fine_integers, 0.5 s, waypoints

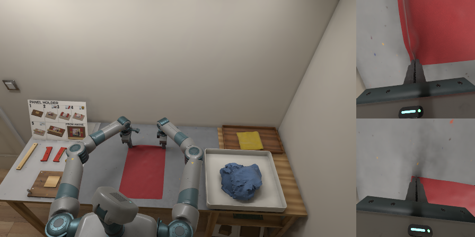R 793 -98 20, 7 3 -100, -100 -3 -7, 3. L 786 145 19, 6 -3 -100, -100 -3 -6, 3. Base. Camera -251 -236 1349, 71 3 -70, 5 -100 2
79313,-9777,2043,-22068,21421,-449,261,78618,14465,1930,-22353,21697,-1032,279,0,0,0

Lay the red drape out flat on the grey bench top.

77807,-9910,4580,-20508,19725,-2378,162,77365,14590,4538,-20878,20647,-4276,144,-8,-1,-1
